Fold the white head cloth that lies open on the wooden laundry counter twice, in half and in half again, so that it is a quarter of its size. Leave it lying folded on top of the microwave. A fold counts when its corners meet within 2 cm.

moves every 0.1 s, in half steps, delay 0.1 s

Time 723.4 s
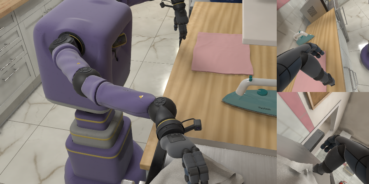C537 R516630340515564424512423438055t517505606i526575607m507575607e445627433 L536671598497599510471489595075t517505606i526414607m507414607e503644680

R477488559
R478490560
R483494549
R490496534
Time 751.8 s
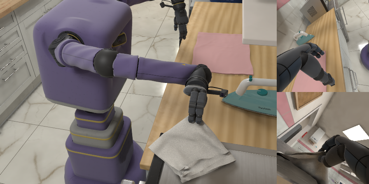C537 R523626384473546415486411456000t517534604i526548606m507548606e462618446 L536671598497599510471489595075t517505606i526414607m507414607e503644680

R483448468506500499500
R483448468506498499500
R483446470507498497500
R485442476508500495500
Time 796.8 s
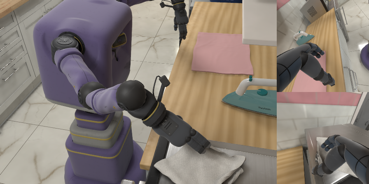C537 R522638379547582534555503417064t517500605i526580607m507580607e449642434 L536671598497599510471489595075t517505606i526414607m507414607e503644680

R496502500501492498500
R494508498501484498500t500502500m500499500
R493508496500482500500t500506501i500497500m500498500
R495508497500482500500t500501500i500499500m500499500
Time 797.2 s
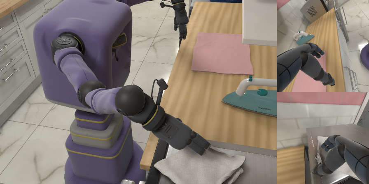C537 R521640378544581538563503422061t517502606i526579607m507579607e449638434 L536671598497599510471489595075t517505606i526414607m507414607e503644680

hold
R498498503498496499500
hold
hold
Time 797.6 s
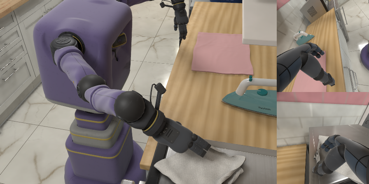C537 R521641378542581540567503425060t517502605i526578607m507578607e449635434 L536671598497599510471489595075t517505606i526414607m507414607e503644680

hold
hold
R497498505
hold
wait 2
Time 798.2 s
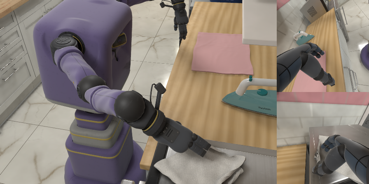C537 R521641378542581540567503425060t517502605i526578607m507578607e449635434 L536671598497599510471489595075t517505606i526414607m507414607e503644680

hold
R496500502
R496502502
R497502505
R497502505
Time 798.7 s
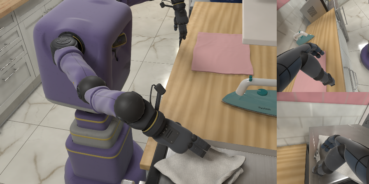C537 R521642378542581540567503425060t517502605i526578607m507578607e449636434 L536671598497599510471489595075t517505606i526414607m507414607e503644680

R498502503
hold
R498502503
R498504503
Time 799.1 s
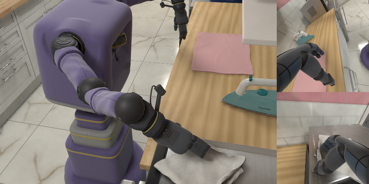C537 R521642378542581540567503425060t517502605i526578607m507578607e449637434 L536671598497599510471489595075t517505606i526414607m507414607e503644680

hold
R498496503
hold
R498498503
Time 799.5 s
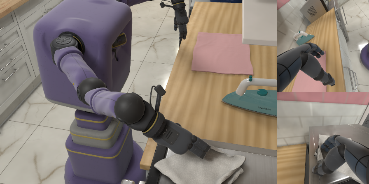C537 R521643378542581540567502425060t517502605i526578607m507578607e449637434 L536671598497599510471489595075t517505606i526414607m507414607e503644680

hold
hold
hold
R496498502502500501500
R496500502t500501500
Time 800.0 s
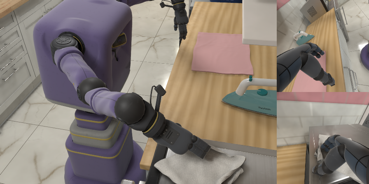C537 R521643378542581540567503425060t517502605i526578607m507578607e449637434 L536671598497599510471489595075t517505606i526414607m507414607e503644680

R499500502501502503500t500506500i500497500m500498500
R502498501501502503500t500505500i500495500m500495500
R503498499502504504500t500502500i500499500m500499500
R503500499503504502500t500505500i500496500m500498500
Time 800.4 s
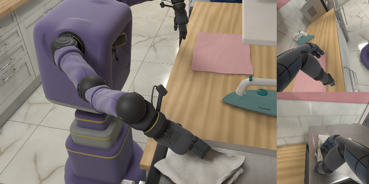C537 R522643378541581541565505424053t517507605i526575606m507575606e450634435 L536671598497599510471489595075t517505606i526414607m507414607e503644680

R503500499502506501500t500510500i500493500m500496500
R503500499502506501500t500510500
R503500499503506502500t500514499i500490499m500494500
R502500501503506502500t501514498i500488498m500494499
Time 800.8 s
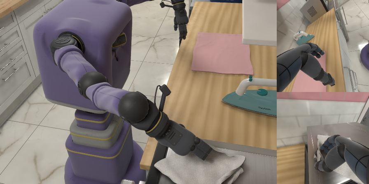C537 R523642377542581540562506422038t517517605i526570606m507570606e451631435 L536671598497599510471489595075t517505606i526414607m507414607e503644680

R499500502i500489498m500494499
Rt500505499i500492499m500496500
R496498502500502500500t499500500m500498501
Rt499498501i500498501
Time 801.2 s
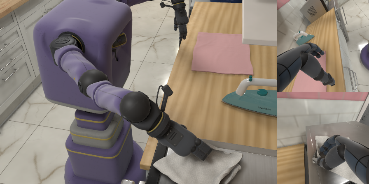C537 R523643376543581540560507421020t518526604i526561605m507561605e451631435 L536671598497599510471489595075t517505606i526414607m507414607e503644680

Rt499497501m500500501
hold
Ri500499500
hold
R498498503502508501500t500497500i500501500m500501500
R501500503501516503500t500495500i500502500m500502500
